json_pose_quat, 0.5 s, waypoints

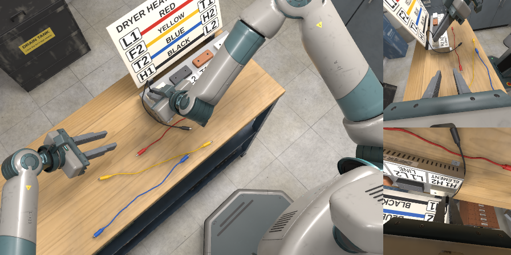R 657 17 95, 71 5 -70, -7 100 0, 11. L 629 223 106, -3 -71 -71, -100 4 0, 38. Base. Camera 248 229 1008, 25 -23 -94, -68 -73 0
{"right": {"position": [0.657, 0.017, 0.095], "rotation": [0.384, -0.032, 0.923, 0.013], "gripper": 0.011}, "left": {"position": [0.629, 0.223, 0.106], "rotation": [0.277, 0.641, -0.665, 0.265], "gripper": 0.038}, "base": [0.000, 0.000, 0.000]}

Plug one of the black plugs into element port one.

{"right": {"position": [0.656, 0.018, 0.087], "rotation": [0.381, -0.033, 0.924, 0.015], "gripper": 0.000}}
